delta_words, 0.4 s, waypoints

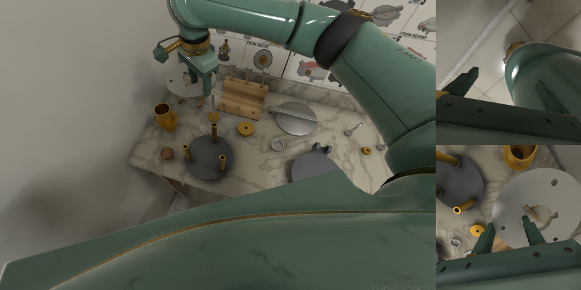R -51 367 376, 0 100 1, -65 -1 76, 52. L -240 883 -73, 0 100 0, 97 0 26, 110. Base. Head -15 64. Camera 1351, 0 90 44, 100 0 0

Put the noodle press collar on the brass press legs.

R right 41 up 1 near 149 tipaway 1 close 10 L right 0 B500500500 E500500
